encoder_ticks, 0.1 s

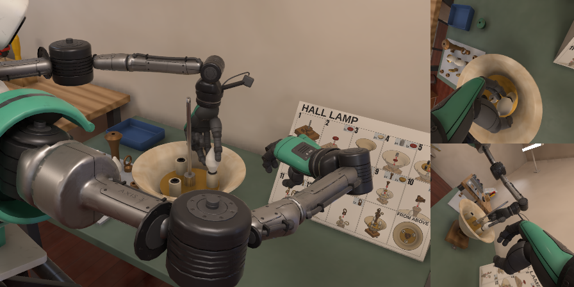R joints 83 83 -82 86 160 -69 -108, 491 -340 992, 34 47 -81, 0 86 50, 28, tips 15 25 124, 24 68 125, 6 69 125, -10 40 66, -21 39 60. L joints 96 -6 -90 48 90 -96 124, 531 -110 919, -29 -51 -81, -21 -79 57, 44, tips 15 -17 125, 24 -76 125, 6 -76 125, -10 -41 66, -22 -40 59. Torso joints 237. Base. Camera -200 -813 1504, 64 61 -47, 69 -72 1
2993,2995,1112,3022,3865,1258,815,28,15,25,124,24,68,125,6,69,125,-10,40,66,-21,39,60,3137,1979,1029,2598,3078,957,3464,44,15,-17,125,24,-76,125,6,-76,125,-10,-41,66,-22,-40,59,237,0,0,2048

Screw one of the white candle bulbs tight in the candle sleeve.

2993,2995,1112,3021,3865,1257,814,28,15,25,124,24,67,125,6,69,125,-10,40,66,-21,39,60,3136,1981,1028,2603,3071,963,3438,34,15,-23,125,24,-71,125,6,-71,125,-10,-41,66,-21,-40,59,237,0,0,2048
